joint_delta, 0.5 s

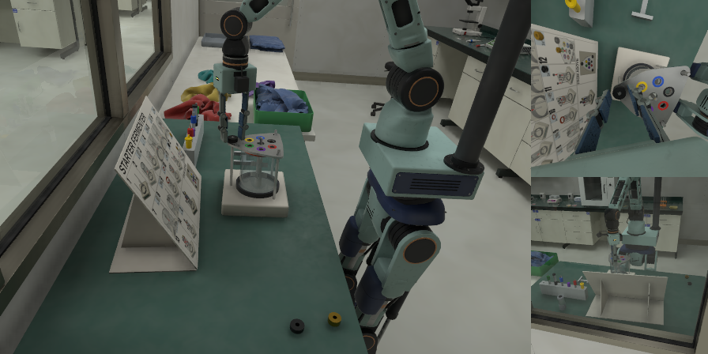R joints -5 22 -13 111 7 47 52, 471 -48 208, 0 0 -100, -90 -44 0, 38. Torso joints 458. Base. Camera 451 933 642, -7 -86 -50, -100 4 8

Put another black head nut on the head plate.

R452442534527469525468508
